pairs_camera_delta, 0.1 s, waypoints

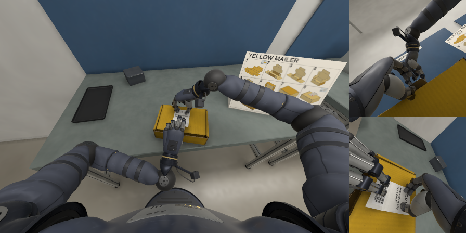R 36 -26 572, 0 62 79, -91 -32 26, 27, tips 15 26 124, 24 67 125, 6 68 125, -10 40 66, -21 39 60. L 25 30 506, 16 -56 82, -12 81 57, 24, tips 15 -26 125, 24 -65 125, 6 -65 125, -10 -41 66, -21 -39 60. Base. Head 0 52. Camera 522, 0 -62 -78

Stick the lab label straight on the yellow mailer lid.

R: position x=+1 y=+4 z=+5 rotation rx=-0.2 ry=-0.4 rz=-0.4 grip=+1 thumb thumb_x=-1 thumb_y=+1 thumb_z=+0 index index_x=+0 index_y=+0 index_z=+0 middle middle_x=+0 middle_y=+2 middle_z=+2 ring ring_x=+0 ring_y=+0 ring_z=+0 little little_x=+0 little_y=+0 little_z=+1 | L: position x=-4 y=+10 z=-17 rotation rx=+0.5 ry=+0.3 rz=-0.4 grip=-1 thumb thumb_x=-2 thumb_y=-1 thumb_z=+0 index index_x=+0 index_y=+0 index_z=+0 middle middle_x=+0 middle_y=+0 middle_z=+0 little little_x=-1 little_y=+0 little_z=+0 | base forward=+0 left=+0 turn_left=+0.0 | head pan=-0.4 tilt=-0.1
